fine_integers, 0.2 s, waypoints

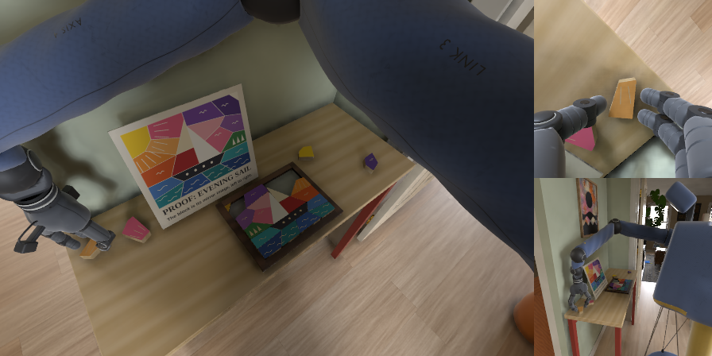R 583 374 38, 0 0 -100, 48 88 0, 42, tips 0 -32 177, 15 32 178, -15 31 178. Base. Camera 249 84 629, 57 -21 -80, -26 -96 7
58293,37351,3837,-7779,-30420,-28,4156,0,-3250,17677,1517,3180,17794,-1517,3132,17819,0,0,0

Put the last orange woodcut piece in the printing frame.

58199,37437,3010,-7774,-30429,-47,4189,0,-3242,17679,1517,3187,17787,-1517,3076,17809,-1,0,2
